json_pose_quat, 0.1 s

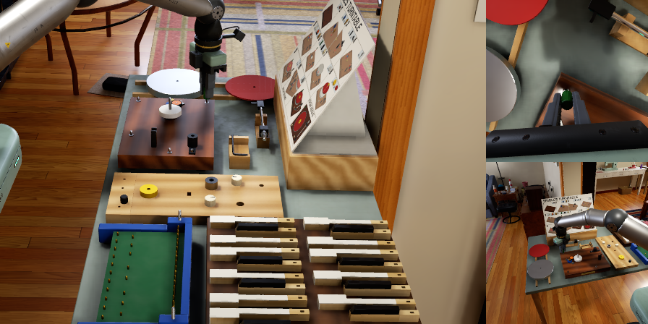R 550 466 842, 0 0 -100, 51 -86 0, 17. Base. Camera 542 -1275 1673, 5 86 -51, 100 -4 5
{"arm": {"position": [0.550, 0.466, 0.842], "rotation": [0.000, 0.964, 0.264, -0.002], "gripper": 0.017}, "base": [0.000, 0.000, 0.000]}

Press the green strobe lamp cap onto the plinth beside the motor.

{"arm": {"position": [0.550, 0.466, 0.840], "gripper": 0.000}}
